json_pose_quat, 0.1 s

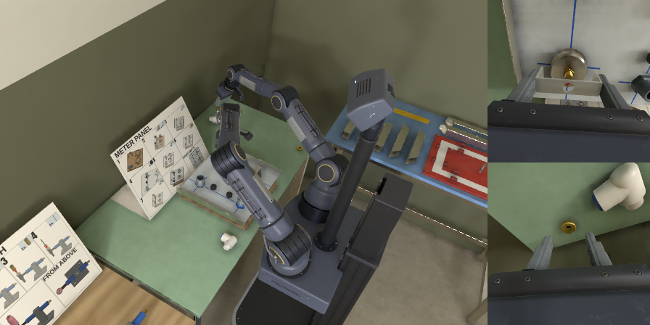R 709 -460 60, 34 -10 -93, 30 95 0, 50. L 476 -97 110, 0 0 -100, 0 100 0, 85. Base. Camera -79 997 1296, 28 -65 -70, -87 -48 10
{"right": {"position": [0.709, -0.460, 0.060], "rotation": [0.178, 0.151, 0.972, -0.026], "gripper": 0.050}, "left": {"position": [0.476, -0.097, 0.110], "rotation": [0.002, 0.002, 1.000, 0.001], "gripper": 0.085}, "base": [0.000, 0.000, 0.000]}

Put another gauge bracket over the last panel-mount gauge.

{"left": {"position": [0.476, -0.097, 0.102], "gripper": 0.075}}
